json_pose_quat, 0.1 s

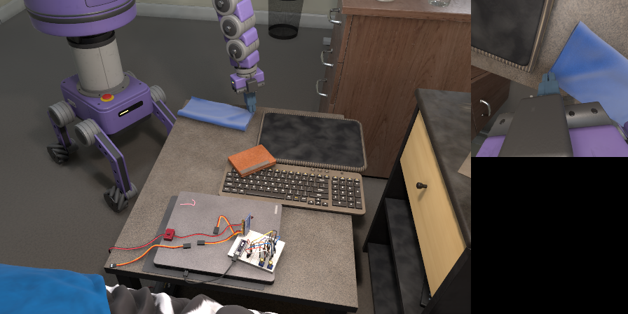R 578 189 449, 14 5 -99, -46 -88 -11, 1. Camera 1220 -639 1153, -49 57 -66, 76 65 0
{"arm": {"position": [0.578, 0.189, 0.449], "rotation": [0.042, -0.967, 0.241, -0.064], "gripper": 0.001}}

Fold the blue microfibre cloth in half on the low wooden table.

{"arm": {"position": [0.578, 0.190, 0.447], "rotation": [0.040, -0.969, 0.237, -0.063], "gripper": 0.024}}
